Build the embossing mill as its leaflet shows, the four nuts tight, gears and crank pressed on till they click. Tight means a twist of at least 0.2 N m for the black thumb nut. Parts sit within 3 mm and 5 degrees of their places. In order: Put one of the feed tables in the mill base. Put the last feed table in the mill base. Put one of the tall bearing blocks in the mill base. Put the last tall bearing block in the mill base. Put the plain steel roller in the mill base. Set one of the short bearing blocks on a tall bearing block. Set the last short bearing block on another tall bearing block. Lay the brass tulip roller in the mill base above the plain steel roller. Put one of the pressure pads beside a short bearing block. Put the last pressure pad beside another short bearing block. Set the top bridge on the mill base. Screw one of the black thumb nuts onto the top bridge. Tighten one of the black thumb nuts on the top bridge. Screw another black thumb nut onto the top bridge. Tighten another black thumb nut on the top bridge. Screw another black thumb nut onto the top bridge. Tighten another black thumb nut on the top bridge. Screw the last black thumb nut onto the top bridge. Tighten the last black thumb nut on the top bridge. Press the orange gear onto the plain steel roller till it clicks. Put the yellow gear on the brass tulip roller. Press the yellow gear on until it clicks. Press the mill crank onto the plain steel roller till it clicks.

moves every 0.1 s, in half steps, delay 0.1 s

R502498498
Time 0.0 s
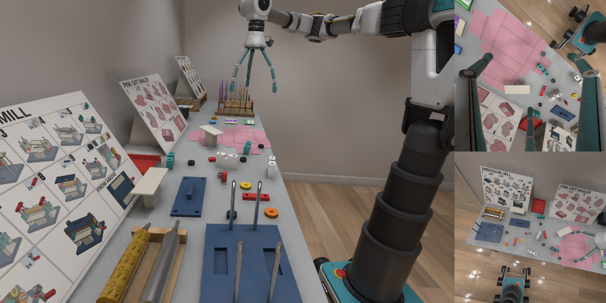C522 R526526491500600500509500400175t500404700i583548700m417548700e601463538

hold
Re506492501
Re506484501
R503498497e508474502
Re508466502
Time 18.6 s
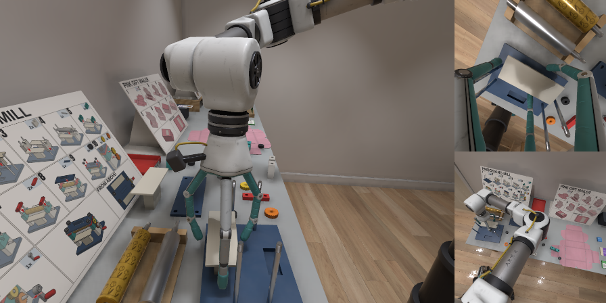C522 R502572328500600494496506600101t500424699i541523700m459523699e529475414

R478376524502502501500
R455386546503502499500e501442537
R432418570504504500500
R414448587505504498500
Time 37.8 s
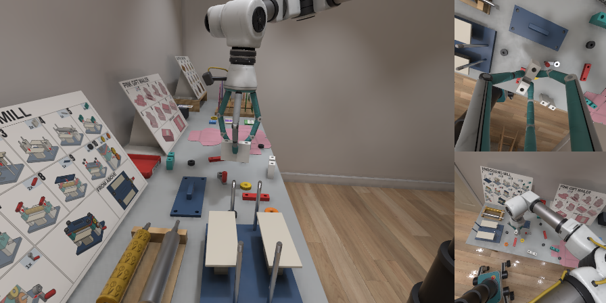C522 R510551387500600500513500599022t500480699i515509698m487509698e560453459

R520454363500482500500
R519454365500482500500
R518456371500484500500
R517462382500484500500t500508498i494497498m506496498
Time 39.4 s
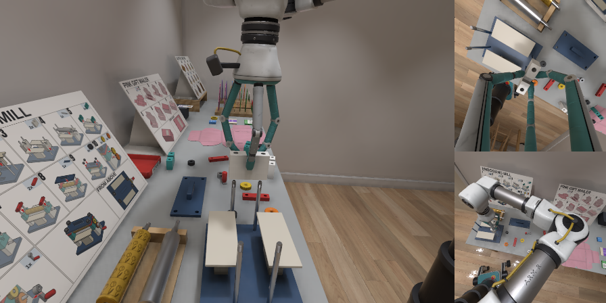C522 R514543351500600500497500600021t500480699i513509698m488509698e537458435

R504516497
R503518499500500500500
R503520499
R503516499
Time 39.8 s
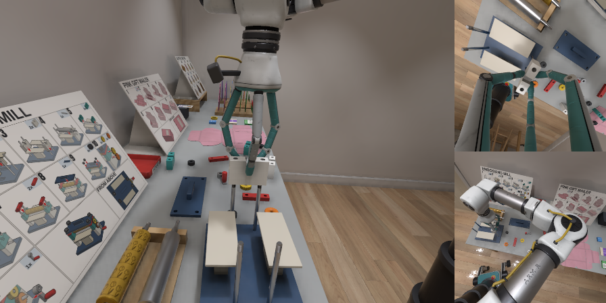C522 R514546351500600500498500600021t500480699i513509698m488509698e537459435

R501510498
R502504496i499494499m502494499
R504502497
R505500498
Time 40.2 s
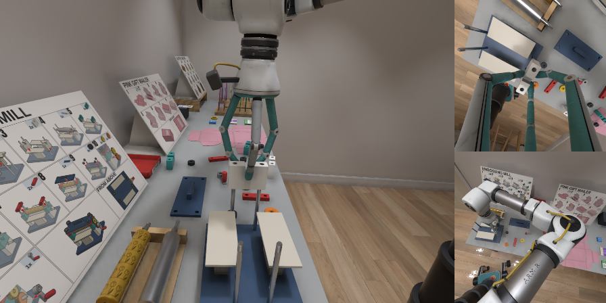C522 R514548351500600500498500600021t500480699i513509698m487509698e537460435

hold
R504498500
R504498502
R502500501
R503502499i499495499m501493498
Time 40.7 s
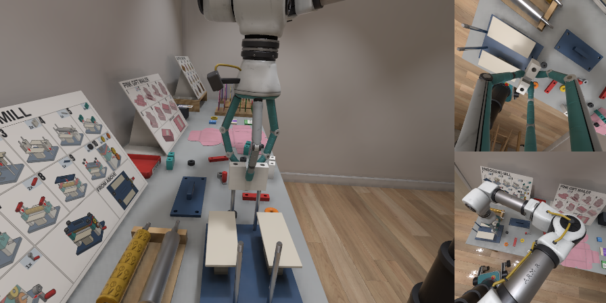C522 R514549351500600500498500600021t500480699i513508698m487509699e537460435

hold
hold
hold
hold
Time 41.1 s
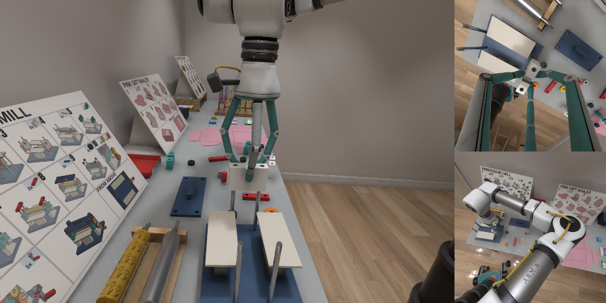C522 R514549351500600500498500600021t500480699i513508698m487508698e537460435

R503516499
R503538499
R503558499
R502568496i500494499
R502572496
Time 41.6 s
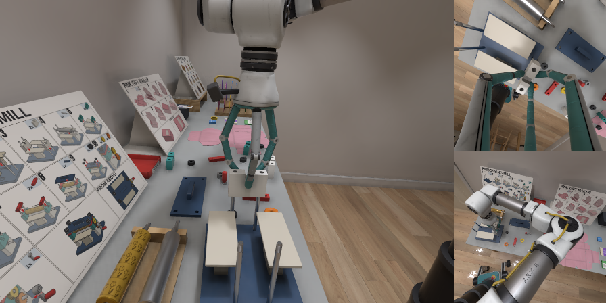C522 R514554351500600500498500600021t500480699i513508698m487508698e537462434

R504574497
R503574499
R503572499
R503560499
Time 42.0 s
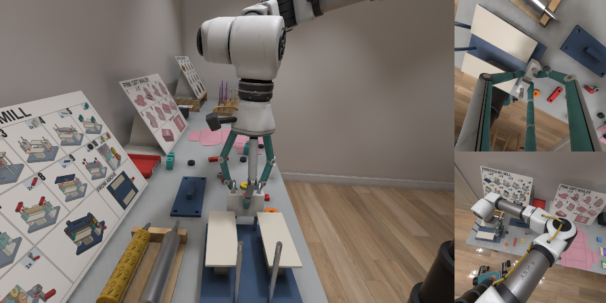C522 R514566351500600500498500600021t500480699i513508698m487508698e537467432

R503546499
R503526499
hold
hold
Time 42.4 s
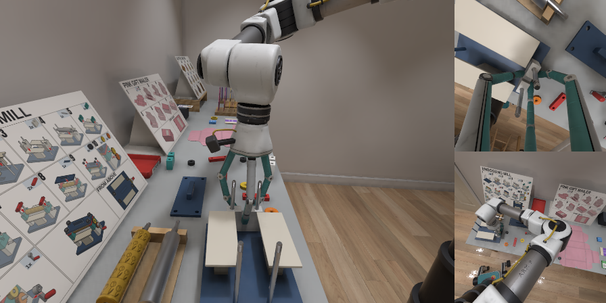C522 R514575351500600500498500600021t500480699i513508698m487508698e537471431

hold
hold
R504498497t500504499i500497500m500497500
Rt500499500i500499500m500499500
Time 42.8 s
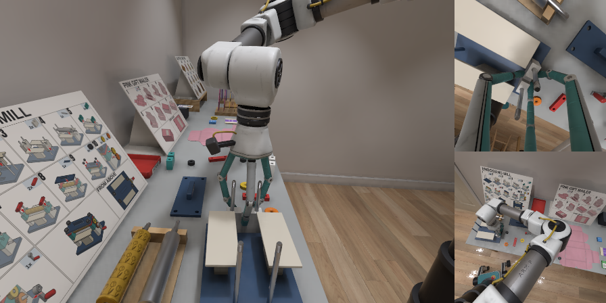C522 R514575351500600500498500600021t500480699i513508698m487508698e537471431

Ri501500500m499500500
Rt500499500i502501500m498501500
Rt500498500i503501500m497501500
Rt500497500i503501500m497501500
Rt500492500i510505500m489505500
